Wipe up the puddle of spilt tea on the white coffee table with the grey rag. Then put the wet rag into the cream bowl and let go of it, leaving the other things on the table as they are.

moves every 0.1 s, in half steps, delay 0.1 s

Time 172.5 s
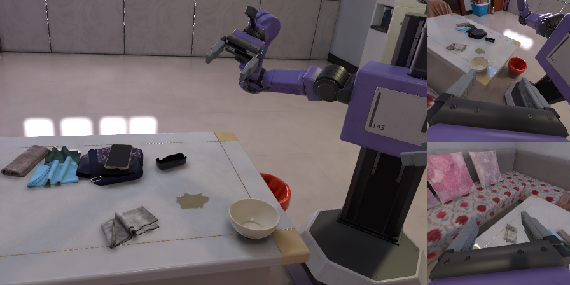C527 R511567498450540424414476544094e544603600 L620590443442548566576502565094e730578431

hold
R492514498501502498500
R480536491501506496500e507496511
R461568483501512492500e512496521
R447594476501518490500
R438612471500522487500
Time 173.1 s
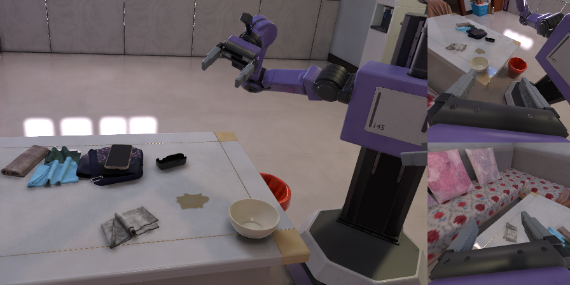C527 R508573496448542426415478547094e545603601 L620590443442548566576502565094e730578431

R432624469501524485500
R430628469501524484500
R430630471503524484500
R428630470503524484500
R428630470502524486500
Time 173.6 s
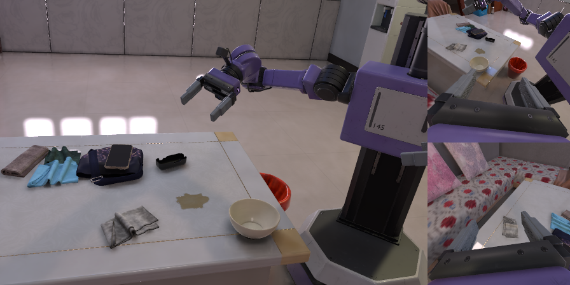C527 R494597490442548435421486560094e545602602 L619591443442548566576502565094e730578431

R428632470502524486500
R430630471502524486500
R430632471501526484500
R430630471502530482500
R430630471502530482500
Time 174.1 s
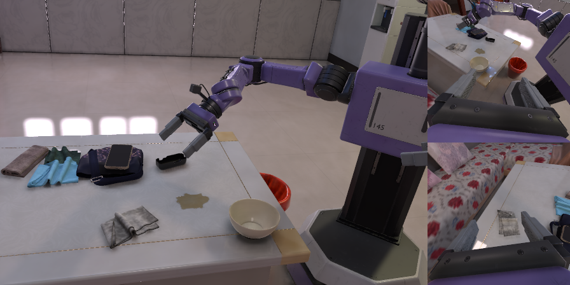C527 R481621484437555444430492571094e540593595 L619591443442548566576502565094e730578431

R430628471503526484500
R430626471502522488500
R432622469502518488500
R440610472501516490500
R451592476501514490500
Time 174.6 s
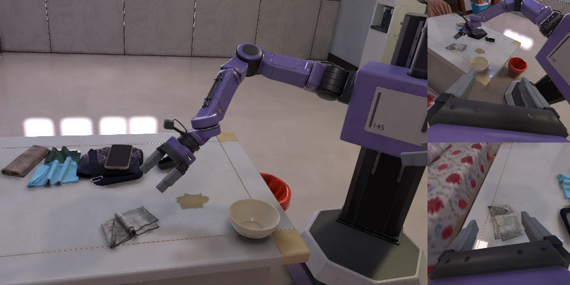C527 R466648478435563457444498583094e534580574 L619591443442548566576502565094e730578431

R468564483500512494500
R482534490
hold
R496502499
hold
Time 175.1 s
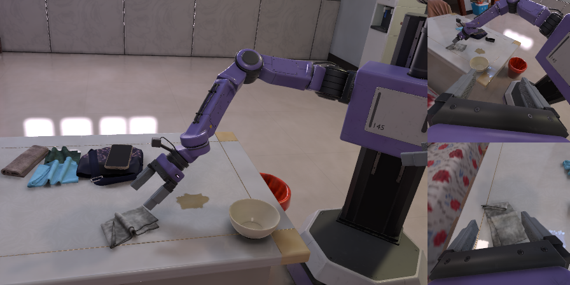C527 R460659476435565461449500586094e532582560 L619591442442548566576502565094e730578431

hold
R489518494500500500488
R477538488
R466560483
R461570479
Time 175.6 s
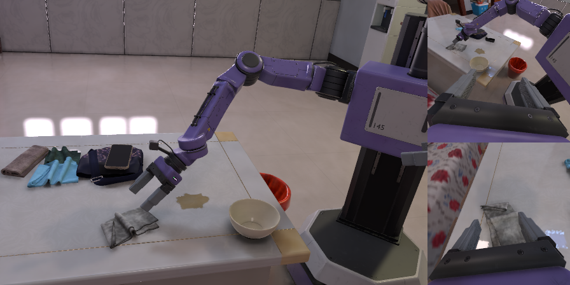C527 R458662474435565461449500586082e532583558 L620590443442548566576502565094e730578431

R466568483
R473560485
R482552490500500500500
R487546494
R491544495
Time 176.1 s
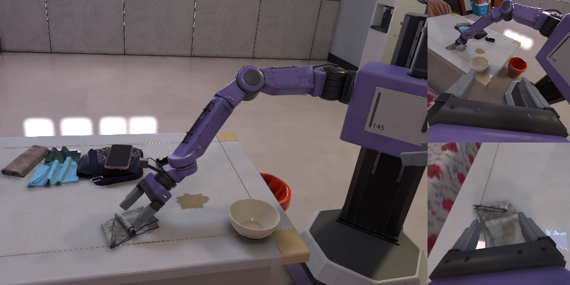C527 R452675471435566461449500586082e534591546 L619591443442548566576502565094e730578431

R493540496
R496530499
hold
hold
hold
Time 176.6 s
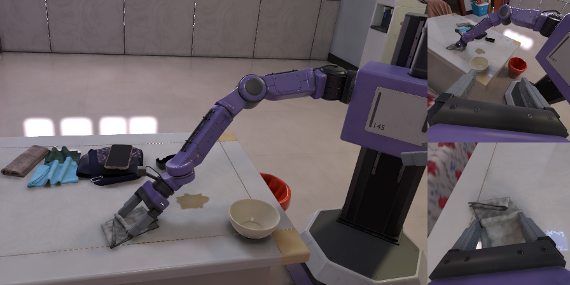C527 R451680471435565461449499586082e535597542 L620590443442548566576502565094e730578431

hold
R500508500
R500508500499500497490
R500508500499500497490
R502508501499500497490
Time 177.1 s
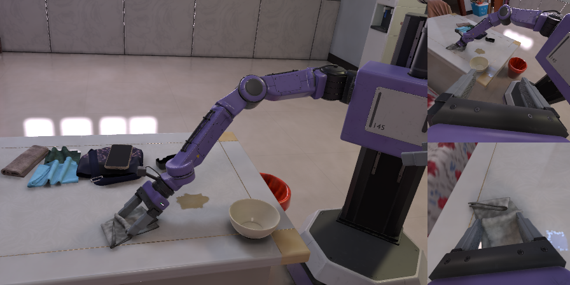C527 R451680471435565462449499586072e535597542 L620590443442548566576502565094e730578431

R502508501501500498490
R502508501501500498490
R503508499501498498490
R503508499499498497490
R503508499499500497490
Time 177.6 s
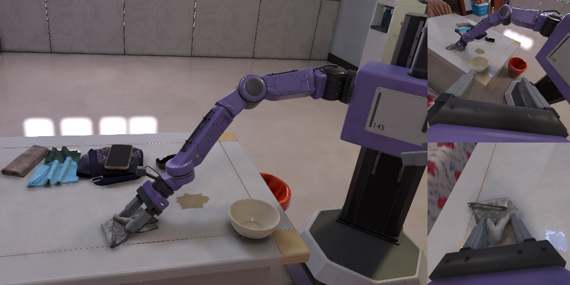C527 R451680471435565462449499586045e535597542 L620590443442548566576502565094e730578430

R503508499499500497490
R503508499499500497490
R503508499499500497490
R503508499499500497490
R502508501501500498490
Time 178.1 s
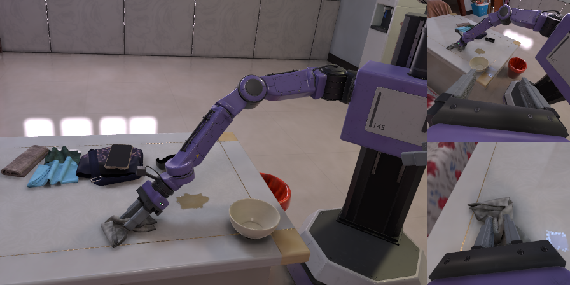C527 R451680471435565461449500586024e535597542 L620590443442548566576502565094e730578431

R502508501501500498490
R502508501501500498492
R503508499501500498493
R503508499501498498495
R503508499501498498495
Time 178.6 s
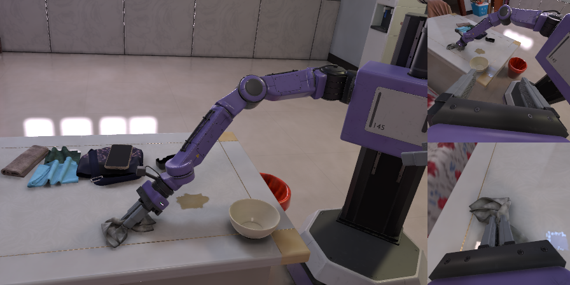C527 R451680471435565462449500586009e535597542 L620590443442548566576502565094e730578431

R504498499501498498495
R508478502
R515456505501500498500
R527434513501500498500
R546424521501500496500
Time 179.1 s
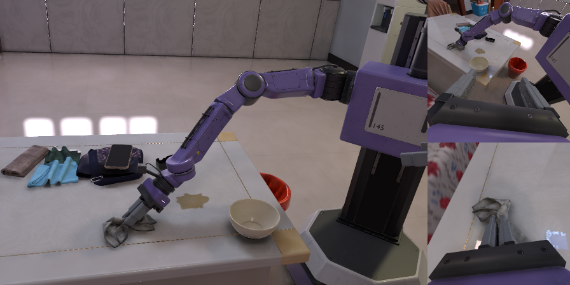C527 R452676471435566461449500586009e534595544 L619591442442548566576501565094e730578431

R570422531502500494500
R593438539504500493500
R611462547504500493500
R623488548504500493500
R627506550504500493500
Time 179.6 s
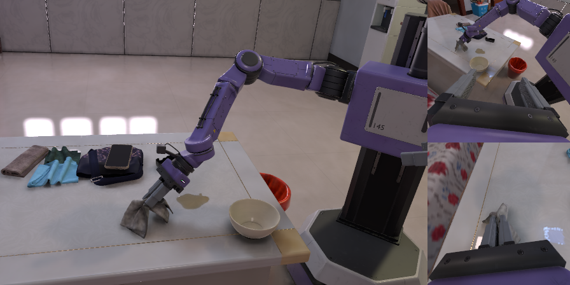C527 R468664478438569463449500586009e532583561 L620590443442548566576502565094e730578430

R627514550
R623514548504500495500
R612512543502500494500
R593512537502500494500
R567508526
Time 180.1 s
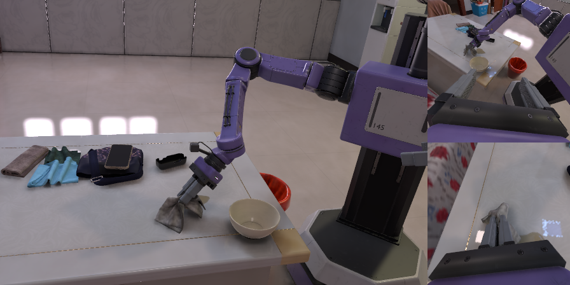C527 R491666487440572464449500586009e534584577 L620591443442548566576502565094e730578431

R539506515
hold
hold
hold
hold
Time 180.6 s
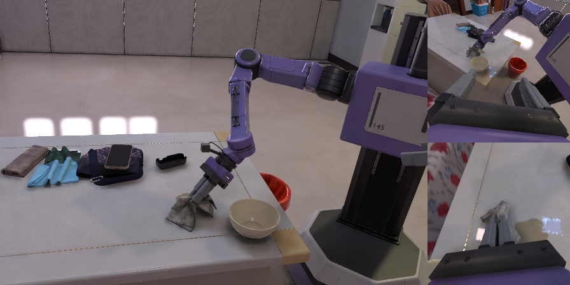C527 R498667490441573465449500586009e535586582 L619591442442548566576502565094e730578431

hold
R499522504
R498544506
R497564510
R494568513
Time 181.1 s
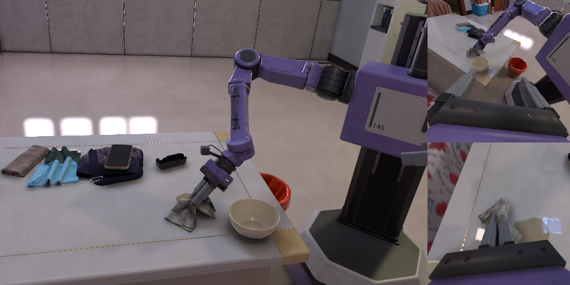C527 R498671490441572465449500586009e534586581 L620591443442548566576502565094e730578431

R488558523501502498500
R481544538501504498500
R474526553500508500500
R471514562500510500500
R469508570502512501500
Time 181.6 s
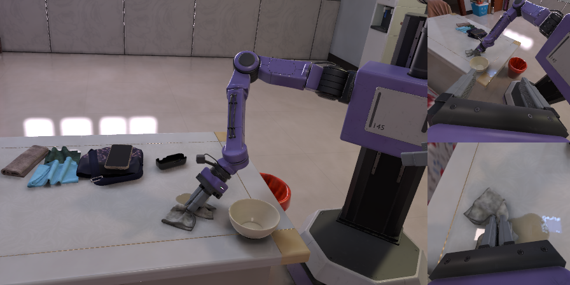C527 R495680496440573466451500587009e534588579 L620590442442548566576502565094e730578431

R466508573503514499500
R463508574503514499500
R463508574501514498500
R463508574501514498500
R467508575500514500500
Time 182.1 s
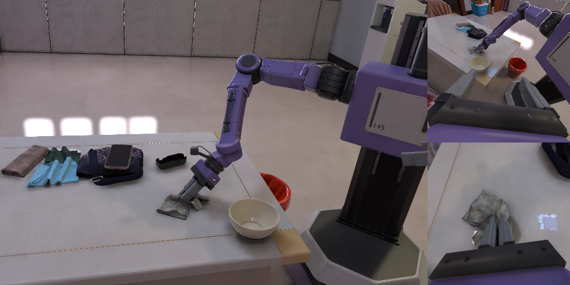C527 R488680509438573471458500591009e538593592 L620591442442548566576502565094e730578431

R482508574502512501500
R502508570502512501500
R531508561
R549508550
R564508538
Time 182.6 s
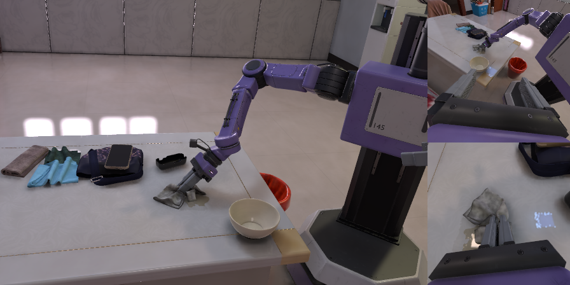C527 R488680522435572475464500593009e546600604 L620591443442548566576502565094e730578431

R568508524
R566508498501498496500
R560508471501492496500
R550508449501488496500
R544508436499486496500
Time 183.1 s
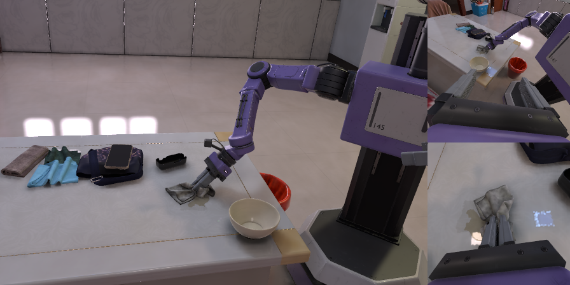C527 R498680524435572475463499593009e552603611 L620590443442548566576502565094e730578430

R540506429499486496500
R538506428499486497500
R538506428501486498500
R537506430501486498500
R537506430501484498500
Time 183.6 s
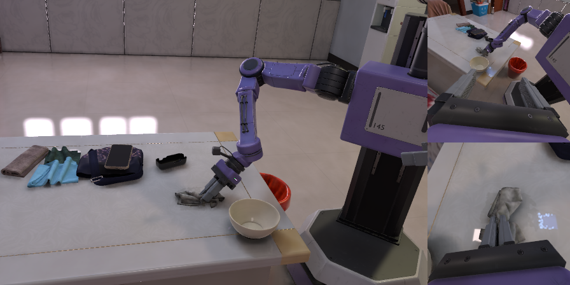C527 R507680510438572469454499589009e543598600 L620590443442548566576502565094e730578431

R535500431499486497500
R529478442499488497500
R522448457
R516416470501490496500
R514394482503486497500
